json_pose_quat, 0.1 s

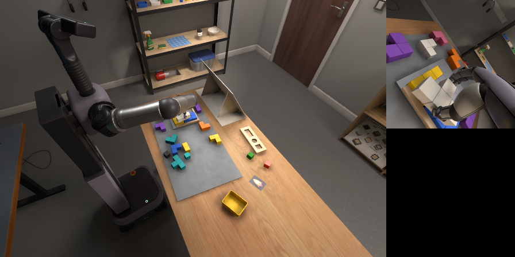R 490 -57 921, -1 -1 -100, 0 100 -1, 54, tips 13 7 105, 20 74 105, 6 74 105, -9 36 47. Base. Camera 84 -854 1820, 34 56 -76, 85 -53 -1
{"arm": {"position": [0.490, -0.057, 0.921], "rotation": [0.005, 0.001, -1.000, 0.005], "gripper": 0.054, "thumb": [0.013, 0.007, 0.105], "index": [0.020, 0.074, 0.105], "middle": [0.006, 0.074, 0.105], "ring": [-0.009, 0.036, 0.047]}, "base": [0.000, 0.000, 0.000]}

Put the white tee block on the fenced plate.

{"arm": {"position": [0.517, -0.009, 0.913], "rotation": [0.000, -0.079, -0.997, 0.002], "gripper": 0.039, "thumb": [0.014, 0.035, 0.100], "index": [0.019, 0.060, 0.105], "middle": [0.005, 0.058, 0.102], "ring": [-0.008, 0.036, 0.048]}}
